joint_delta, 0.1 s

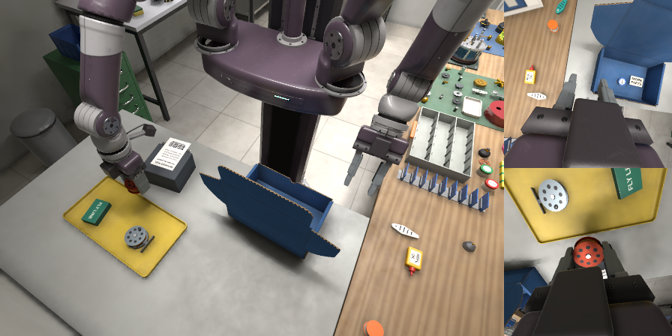R joints -1 32 43 72 -1 33 5, 488 -185 116, 1 -1 -100, -6 -100 1, 52. L joints 57 11 26 148 -52 -38 -6, 281 329 209, 57 0 -82, 0 -100 0, 42. Torso joints 780. Base. Camera 684 276 710, -52 -29 -80, -48 88 0

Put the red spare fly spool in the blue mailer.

R461419550591502445537490
